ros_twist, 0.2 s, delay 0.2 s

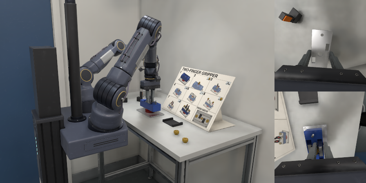R 418 35 939, 0 0 -100, -100 -1 0, 20. L 640 353 922, 0 0 -100, 38 92 0, 55. Base. Camera -314 -1079 1326, 49 84 -24, 87 -50 0

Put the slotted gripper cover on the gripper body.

right_twist: {linear: {x: -0.019, y: -0.111, z: 0.084}, angular: {x: 0.00, y: 0.00, z: 0.05}}
right_gripper: {position: 0.047}
left_twist: {linear: {x: -0.105, y: -0.155, z: 0.059}, angular: {x: 0.03, y: -0.02, z: -0.70}}
left_gripper: {position: 0.045}
cmd_vel: {linear: {x: 0.000, y: 0.000}, angular: {z: 0.00}}
